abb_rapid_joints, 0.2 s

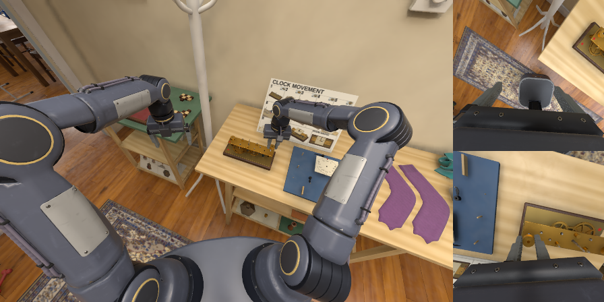R joints 23 45 26 80 -44 64 -150, 551 -287 108, 0 0 -100, 21 98 0, 25. L joints -16 29 -1 85 -20 72 23, 496 142 250, 0 0 -100, 0 -100 0, 110. Torso joints 505. Base. Camera 50 -10 736, 62 -7 -78, -11 -99 0
T_ROB_R: MoveAbsJ [22.8,45.0,25.8,80.4,-43.8,63.5,-149.8], vmax, fine, tool0;
T_ROB_R: g_MoveTo 24.7;
T_ROB_L: MoveAbsJ [-16.1,29.4,-0.6,85.5,-20.1,71.7,23.0], vmax, fine, tool0;
T_ROB_L: g_MoveTo 110.0;
Set_torso [505.2];
Set_base [0.0,0.0,0.0];

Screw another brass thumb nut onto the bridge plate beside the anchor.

T_ROB_R: MoveAbsJ [22.8,45.5,25.5,80.5,-43.9,63.0,-149.4], vmax, fine, tool0;
T_ROB_R: g_MoveTo 0.0;
Set_base [-0.1,0.1,0.0];
